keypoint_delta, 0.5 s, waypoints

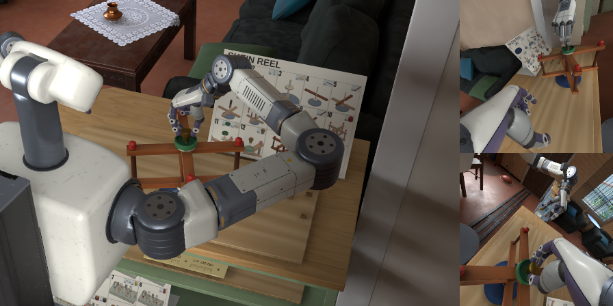R -55 966 1249, 1 100 -1, -94 1 34, 20, tips 15 30 124, 24 64 126, 6 65 125, -10 40 60, -21 40 54. L -360 997 1343, 16 94 -30, -88 0 -47, 46, tips 15 -5 125, 15 -89 126, 6 -43 74, -10 -40 66, -21 -39 59. Base. Camera 1928, 4 64 77, 100 -6 0

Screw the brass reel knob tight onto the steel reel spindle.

R502501500467500491526499512t501514496i498491498m500495498r500502496l500502497 L500501501504499501496500497t500500500i500500500m500500500r500500500l500500500 B500500500
